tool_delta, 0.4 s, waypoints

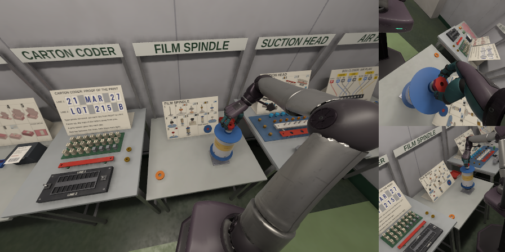R 213 487 441, 1 100 1, -95 1 -32, 37, tips 15 21 124, 23 73 125, 6 73 125, -10 43 56, -22 42 51. Base. Head 13 48. Camera 827, 0 74 67, 100 0 0

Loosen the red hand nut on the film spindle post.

R500500500499501436485t501528492i499486497m500486496r500500500l501499500 B500500500 E500500
